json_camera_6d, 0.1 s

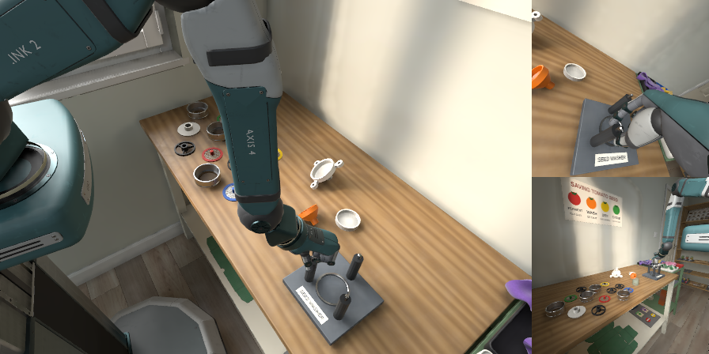R 104 183 673, 0 69 72, 100 -2 2, 0, tips 4 37 125, 27 58 126, 7 45 70. Camera 718, 0 -69 -72
{"arm": {"position": [0.104, 0.183, 0.673], "rotation": [-0.026, -0.722, 0.692, 1.000, -0.017, 0.020], "gripper": 0.000, "thumb": [0.004, 0.037, 0.125], "index": [0.027, 0.058, 0.126], "middle": [0.007, 0.045, 0.070]}}

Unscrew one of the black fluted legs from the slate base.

{"arm": {"position": [0.103, 0.183, 0.674], "rotation": [-0.027, -0.722, 0.692, 1.000, -0.017, 0.022], "gripper": 0.004, "thumb": [-0.001, 0.033, 0.125], "index": [0.031, 0.060, 0.125], "middle": [0.007, 0.045, 0.069]}}
